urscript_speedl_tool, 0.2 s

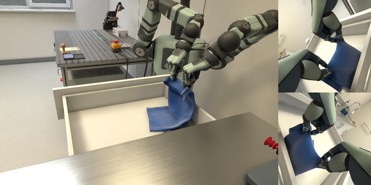R 158 298 732, -3 100 -1, -68 -3 -73, 0, tips 12 37 104, 13 51 105, 6 38 53, -8 36 47. L 197 298 650, -3 100 0, 100 3 -5, 0, tips 13 -36 104, 13 -51 105, 6 -38 53, -8 -36 47. Camera 1221, 2 45 89, 100 -4 0

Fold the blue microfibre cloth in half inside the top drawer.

speedl(in_tool([0.009, -0.020, 0.032, 0.07, 0.02, 0.01]), a=5) # right
rq_move(255) # right
set_thumb([0.000, 0.000, 0.000]) # right
set_index([0.000, 0.000, 0.000]) # right
set_middle([0.000, 0.000, 0.000]) # right
set_ring([0.000, 0.000, 0.000]) # right
speedl(in_tool([0.011, 0.020, 0.031, -0.08, 0.03, 0.01]), a=5) # left
rq_move(255) # left
set_thumb([0.000, 0.000, 0.000]) # left
set_index([0.000, 0.000, 0.000]) # left
set_middle([0.000, 0.000, 0.000]) # left
set_ring([0.000, 0.000, 0.000]) # left
